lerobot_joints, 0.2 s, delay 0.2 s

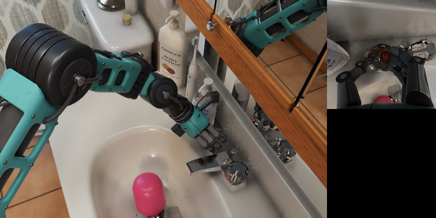R joints 59 53 91 37 11 107, 175 -605 59, -35 -56 -75, -93 13 33, 43, tips 0 -28 121, 19 22 123, 0 30 123, -19 16 123. Camera -190 -292 779, 56 -25 -79, -41 -91 1
{"j1.pos": 58.9, "j2.pos": 52.9, "j3.pos": 91.4, "j4.pos": 36.9, "j5.pos": 11.1, "j6.pos": 107.1, "grip.pos": 41, "thumb_x.pos": 0.0, "thumb_y.pos": -27.9, "thumb_z.pos": 120.6, "index_x.pos": 19.3, "index_y.pos": 21.8, "index_z.pos": 123.4, "middle_x.pos": 0.0, "middle_y.pos": 30.1, "middle_z.pos": 123.2, "ring_x.pos": -19.3, "ring_y.pos": 15.5, "ring_z.pos": 123.2}

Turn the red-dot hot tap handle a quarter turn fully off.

{"j1.pos": 57.9, "j2.pos": 55.0, "j3.pos": 86.3, "j4.pos": 40.5, "j5.pos": 17.1, "j6.pos": 110.6, "grip.pos": 27, "thumb_x.pos": 0.0, "thumb_y.pos": 0.4, "thumb_z.pos": 110.4, "index_x.pos": 19.3, "index_y.pos": 2.6, "index_z.pos": 117.1, "middle_x.pos": 0.0, "middle_y.pos": 9.5, "middle_z.pos": 118.4, "ring_x.pos": -19.3, "ring_y.pos": -1.9, "ring_z.pos": 116.0}
